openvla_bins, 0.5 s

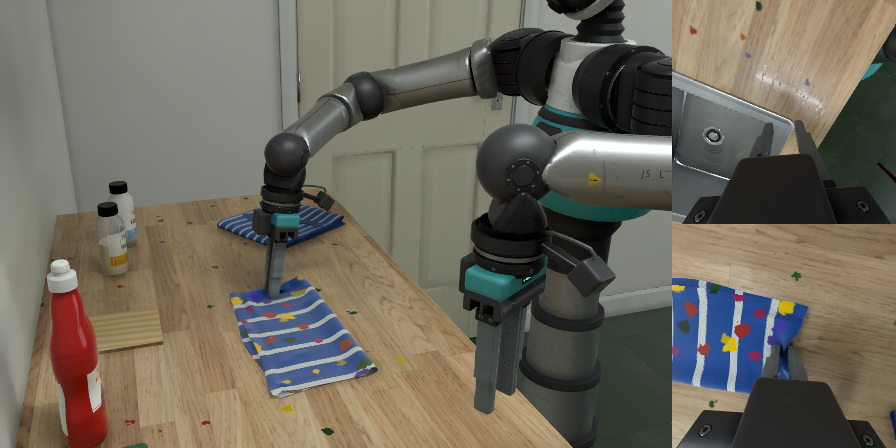R -108 108 1145, -13 96 25, -41 -28 87, 11. L 156 162 666, 1 93 37, 69 -27 68, 30. Camera 1445, 0 -93 -37

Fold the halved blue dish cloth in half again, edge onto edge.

129 129 124 128 128 128 0 128 128 128 128 128 128 95
